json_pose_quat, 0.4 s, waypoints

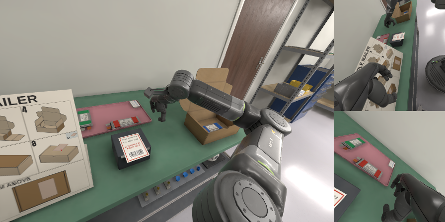R 380 -496 106, 0 0 -100, 88 -48 0, 30, tips 15 15 111, 15 78 111, 6 43 74, -10 40 65, -21 39 59. L 430 77 264, -5 17 -98, -25 95 17, 41, tips 15 -19 124, 24 -75 125, 7 -75 125, -10 -40 66, -21 -39 59. Base. Head -58 28. Camera 126 -79 461, 37 -75 -55, -84 -52 14
{"right": {"position": [0.380, -0.496, 0.106], "rotation": [0.000, 0.861, 0.509, 0.001], "gripper": 0.030, "thumb": [0.015, 0.015, 0.111], "index": [0.015, 0.078, 0.111], "middle": [0.006, 0.043, 0.074], "ring": [-0.010, 0.040, 0.065], "little": [-0.021, 0.039, 0.059]}, "left": {"position": [0.430, 0.077, 0.264], "rotation": [0.014, 0.127, -0.988, -0.086], "gripper": 0.041, "thumb": [0.015, -0.019, 0.124], "index": [0.024, -0.075, 0.125], "middle": [0.007, -0.075, 0.125], "ring": [-0.010, -0.040, 0.066], "little": [-0.021, -0.039, 0.059]}, "base": [0.000, 0.000, 0.000], "head": [-1.020, 0.495]}

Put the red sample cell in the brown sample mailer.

{"right": {"position": [0.494, -0.489, 0.081], "rotation": [0.000, 0.868, 0.496, 0.001], "gripper": 0.027, "thumb": [0.015, 0.017, 0.108], "index": [0.015, 0.076, 0.110], "middle": [0.006, 0.044, 0.073], "little": [-0.021, 0.039, 0.058]}, "left": {"rotation": [0.013, 0.125, -0.988, -0.084], "thumb": [0.015, -0.018, 0.124], "ring": [-0.010, -0.041, 0.065], "little": [-0.021, -0.039, 0.058]}}
